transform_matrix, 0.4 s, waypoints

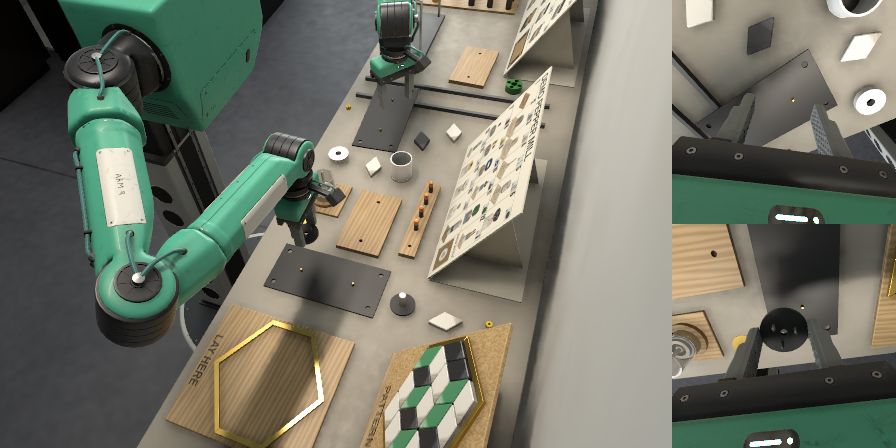R 367 -192 118, 0 0 -100, 2 -100 0, 50. L 418 248 131, 0 0 -100, -64 -77 0, 61. Base. Camera 764 -790 975, -31 57 -77, 92 37 -10
right matrix: 1.000 0.023 0.005 0.367 0.023 -1.000 -0.002 -0.192 0.005 0.002 -1.000 0.118; gripper: 0.050
left matrix: 0.765 -0.644 0.000 0.418 -0.644 -0.765 0.001 0.248 -0.001 -0.001 -1.000 0.131; gripper: 0.061
base: 0.000 0.000 0.000

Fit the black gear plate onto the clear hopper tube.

right matrix: 0.970 0.243 0.001 0.331 0.243 -0.970 0.001 -0.047 0.001 0.000 -1.000 0.130; gripper: 0.040
left matrix: 0.765 -0.644 0.000 0.418 -0.644 -0.765 0.001 0.249 0.000 -0.001 -1.000 0.131
